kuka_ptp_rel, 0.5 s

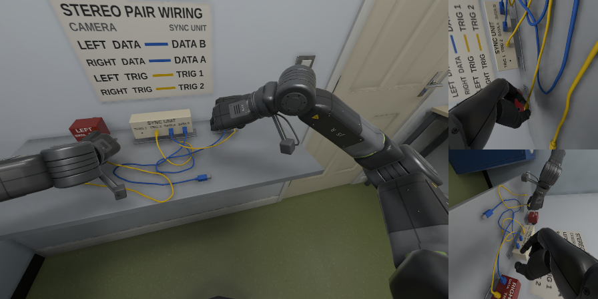R joints 82 49 -51 117 -102 66 140, 515 -123 133, 71 0 -71, 0 100 0, 10, tips 15 29 124, 15 65 125, 6 44 74, -10 40 66, -22 39 60. L joints 109 49 -106 119 33 -80 29, 560 255 47, 43 68 -60, -84 54 0, 2, tips 16 -36 124, 16 -59 125, 7 -45 63, -10 -43 56, -22 -42 51. Torso joints 229. Base. Camera 129 -22 394, 73 -20 -66, -24 -97 3

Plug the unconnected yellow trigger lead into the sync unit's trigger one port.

R: PTP_REL {A1 -0.18, A2 0.03, A3 -0.08, A4 -0.02, A5 -0.09, A6 -0.15, A7 -0.06}
R: GRIP(10.0)
L: PTP_REL {A1 -0.31, A2 -2.18, A3 1.23, A4 -2.79, A5 2.21, A6 17.83, A7 -11.22}
L: GRIP(0.0)
L: SET_thumb({thumb_x 0.0, thumb_y -8.8, thumb_z -2.5})
L: SET_index({index_x 1.0, index_y 7.5, index_z -3.3})
SET_torso({t1 1.0})
